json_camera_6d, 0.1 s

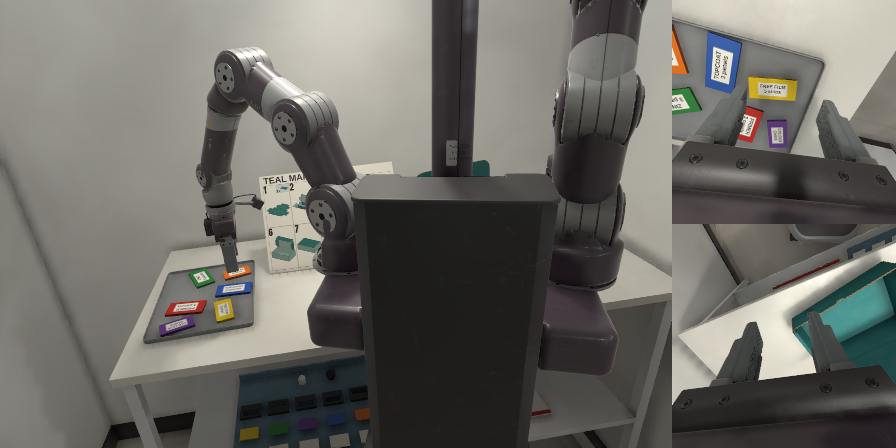R 485 -23 901, 9 91 40, -99 5 11, 50. L -260 88 1083, 9 91 41, 22 38 -90, 75. Base. Camera 659, -9 -91 -41
{"right": {"position": [0.485, -0.023, 0.901], "rotation": [-0.083, 0.411, -0.908, -0.993, 0.045, 0.112], "gripper": 0.050}, "left": {"position": [-0.260, 0.088, 1.083], "rotation": [0.970, -0.170, 0.171, 0.225, 0.378, -0.898], "gripper": 0.075}, "base": [0.000, 0.000, 0.000]}

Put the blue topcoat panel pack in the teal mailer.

{"right": {"position": [0.486, -0.023, 0.901], "rotation": [-0.083, 0.411, -0.908, -0.993, 0.044, 0.111], "gripper": 0.050}, "left": {"position": [-0.260, 0.088, 1.083], "rotation": [0.971, -0.169, 0.171, 0.225, 0.379, -0.898], "gripper": 0.075}, "base": [0.006, 0.045, -0.053]}
